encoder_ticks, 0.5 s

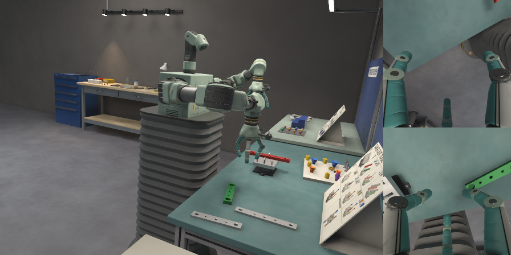R joints 96 36 -100 122 -119 95 16, 410 -127 129, 1 4 -100, -76 -65 -3, 68, tips 0 -42 146, 37 21 147, -36 21 147. L joints 117 87 -86 129 -129 149 -104, 281 419 283, 0 0 -100, 0 -100 0, 142, tips 0 82 147, 71 -41 147, -71 -41 147. Torso joints 404. Base. Camera 689 -1298 513, -42 88 -23, 89 45 7
3139,2460,908,3437,695,3133,2231,68,0,-42,146,37,21,147,-36,21,147,3381,3038,1071,3515,579,3740,861,142,0,82,147,71,-41,147,-71,-41,147,404,0,0,2048

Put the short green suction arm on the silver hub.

3109,2696,874,3496,639,3137,2316,68,0,-43,147,37,21,147,-37,21,147,3380,3038,1071,3514,578,3739,860,142,0,82,147,71,-41,147,-71,-41,147,404,0,0,2048
